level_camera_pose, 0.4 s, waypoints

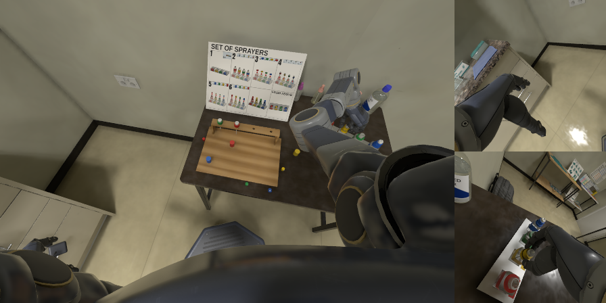R 509 643 463, 0 100 0, 86 0 -51, 21, tips 14 28 124, 24 64 125, 6 64 125, -10 41 57, -22 41 52. L -453 579 -14, 0 100 0, 79 0 -61, 96, tips 15 12 123, 21 -106 124, 4 -106 125, -13 -107 122, -28 -104 102. Base. Camera 743, 0 88 47, 100 0 0
R627661366500600500586500449021t500500500i500500500m500500500r500500500l500500500 L387645247500600500579500439096t500500500i500500500m500500500r500500500l500500500 B500500500

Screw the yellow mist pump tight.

R627661365500600500599500516034t501495500i500508500m501509501r500500505l500498503
